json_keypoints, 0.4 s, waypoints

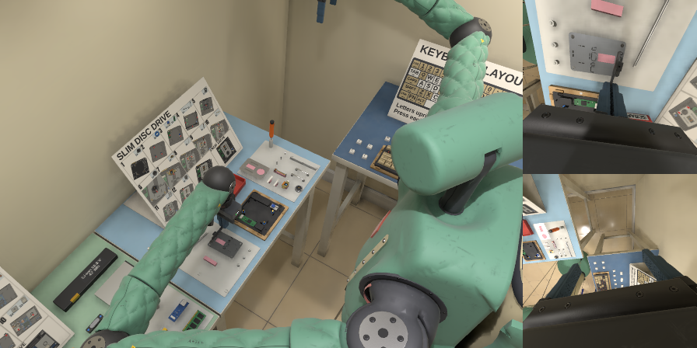R 543 -718 1225, 0 0 -100, 0 -100 0, 110. L 585 -61 849, 1 0 -100, 99 -15 1, 2. Camera 174 535 1978, 27 -57 -78, -90 -44 0
{"right": {"points": [543.5, -718.4, 1345.4, 543.3, -653.2, 1225.5, 543.2, -783.2, 1225.3]}, "left": {"points": [584.1, -60.2, 969.4, 595.9, -62.2, 849.5, 573.6, -58.9, 849.3]}}

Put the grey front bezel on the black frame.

{"right": {"points": [543.5, -718.0, 1345.6, 543.3, -652.9, 1225.7, 543.3, -782.9, 1225.6]}, "left": {"points": [494.8, -126.4, 967.2, 507.4, -128.8, 847.3, 484.4, -125.9, 847.1]}}
